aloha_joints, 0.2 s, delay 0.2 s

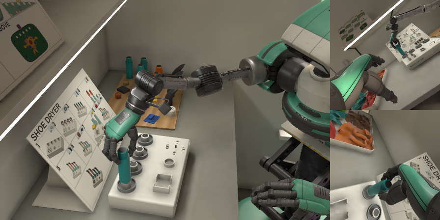R joints 101 10 -47 46 43 -79 19, 771 -116 174, 0 2 -100, 100 9 0, 28, tips 14 25 124, 24 68 125, 6 68 125, -10 43 56, -22 42 51. L joints 30 56 10 114 101 -57 -29, 553 245 192, 41 -46 -79, -53 59 -62, 96, tips 15 12 123, 21 -106 124, 4 -106 125, -13 -107 122, -28 -104 102. Torso joints 131. Base. Camera 1053 578 806, -43 -72 -54, -86 51 1
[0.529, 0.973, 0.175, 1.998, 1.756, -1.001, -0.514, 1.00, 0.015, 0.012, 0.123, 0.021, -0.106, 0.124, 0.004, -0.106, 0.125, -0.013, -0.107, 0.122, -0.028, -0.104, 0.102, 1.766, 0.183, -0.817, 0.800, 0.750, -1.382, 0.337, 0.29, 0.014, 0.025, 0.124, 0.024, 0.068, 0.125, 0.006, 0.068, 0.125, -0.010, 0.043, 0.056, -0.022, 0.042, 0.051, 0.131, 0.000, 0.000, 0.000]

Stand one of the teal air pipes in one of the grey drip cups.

[0.529, 0.973, 0.175, 1.998, 1.756, -1.001, -0.514, 1.00, 0.015, 0.012, 0.123, 0.021, -0.106, 0.124, 0.004, -0.106, 0.125, -0.013, -0.107, 0.122, -0.028, -0.104, 0.102, 1.751, 0.194, -0.820, 0.829, 0.743, -1.379, 0.348, 0.14, 0.017, 0.049, 0.116, 0.022, 0.054, 0.121, 0.005, 0.055, 0.120, -0.010, 0.043, 0.056, -0.021, 0.042, 0.051, 0.131, 0.000, 0.000, 0.000]
